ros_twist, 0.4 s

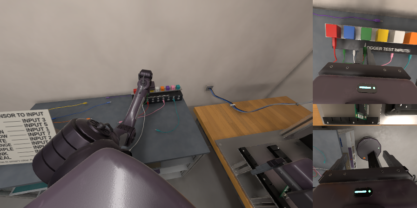R 325 -157 1118, 0 0 -100, -56 -83 0, 110. L 538 537 939, 20 25 -95, 78 -63 0, 11. Base. Head 42 45. Camera 115 56 1463, 52 47 -71, 67 -74 0

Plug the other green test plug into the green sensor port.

right_twist: {linear: {x: 0.000, y: 0.000, z: 0.000}, angular: {x: 0.00, y: 0.00, z: 0.00}}
right_gripper: {position: 0.110}
left_twist: {linear: {x: 0.000, y: 0.003, z: 0.006}, angular: {x: 0.09, y: -0.10, z: 0.00}}
left_gripper: {position: 0.000}
cmd_vel: {linear: {x: 0.000, y: 0.000}, angular: {z: 0.000}}
head: {pan: 0.00, tilt: 0.00}
